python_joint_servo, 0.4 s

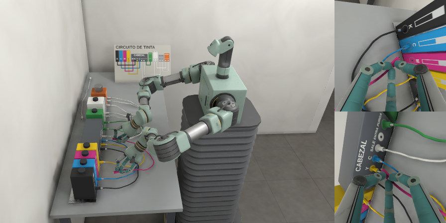R joints 72 11 -94 99 72 -118 -37, 569 -23 83, 61 -17 -77, -75 19 -64, 8, tips 0 -20 147, 9 1 144, -8 1 144. L joints 89 38 -119 118 61 -92 -39, 549 226 83, 61 19 -77, 73 22 64, 8, tips 0 20 147, 9 -1 144, -8 -1 144. Torso joints 429. Base. Camera 470 1318 1181, -11 -82 -56, -99 10 4
right.servo_j([1.255, 0.197, -1.641, 1.724, 1.259, -2.051, -0.651])
right.gripper.move(0.008)
right.move_thumb(0.000, -0.020, 0.147)
right.move_index(0.009, 0.001, 0.144)
right.move_middle(-0.008, 0.001, 0.144)
left.servo_j([1.547, 0.671, -2.073, 2.059, 1.065, -1.613, -0.673])
left.gripper.move(0.008)
left.move_thumb(0.000, 0.020, 0.147)
left.move_index(0.009, -0.001, 0.144)
left.move_middle(-0.008, -0.001, 0.144)
torso.move(0.429)
base.move(0.000, 0.000, 0.000)

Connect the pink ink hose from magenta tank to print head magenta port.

right.servo_j([1.229, 0.050, -1.651, 1.443, 1.025, -1.651, -1.091])
right.gripper.move(0.005)
right.move_thumb(0.000, -0.019, 0.147)
right.move_index(-0.006, -0.003, 0.136)
right.move_middle(0.005, -0.001, 0.137)
left.servo_j([1.508, 0.638, -2.063, 1.822, 0.879, -1.176, -1.129])
left.gripper.move(0.005)
left.move_thumb(0.000, 0.020, 0.146)
left.move_index(-0.005, 0.001, 0.137)
left.move_middle(0.006, 0.001, 0.137)
